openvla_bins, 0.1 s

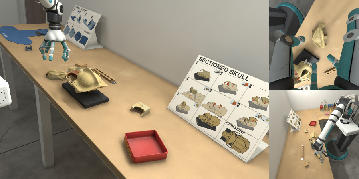R -427 -174 1211, -8 95 31, 90 -6 43, 92, tips 0 -54 147, 113 -36 129, 32 43 146, -32 44 146, -113 -36 129. Base. Camera 1461, 11 -88 -46

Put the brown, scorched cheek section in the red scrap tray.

133 116 118 130 118 124 149 128 128 128 128 128 128 128 128 128 128 128 128 128 128 128 128 128 128
